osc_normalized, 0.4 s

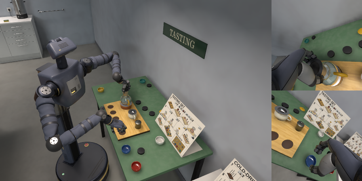R 502 -66 174, 0 0 -100, 77 64 0, 44, tips 15 17 124, 24 76 125, 6 76 125, -10 40 66, -21 39 59. L 356 380 210, 0 0 -100, -19 -98 0, 49, tips 15 -15 124, 21 -77 125, 4 -80 125, -13 -78 122, -28 -76 109. Base. Camera 994 -901 1186, -32 76 -56, 92 39 0

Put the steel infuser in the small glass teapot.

[0.000, 0.000, 0.000, 0.000, 0.000, 0.000, 0.08, 0.000, 0.000, 0.000, 0.000, 0.000, 0.000, 0.000, 0.000, 0.000, 0.000, 0.000, 0.000, 0.000, 0.000, 0.000, -0.001, 0.018, -0.045, 0.000, 0.000, 0.000, 0.29, 0.000, 0.000, 0.000, 0.000, 0.000, 0.000, 0.000, 0.000, 0.000, 0.000, 0.000, 0.000, 0.000, 0.000, 0.000, 0.000, 0.000, 0.000]
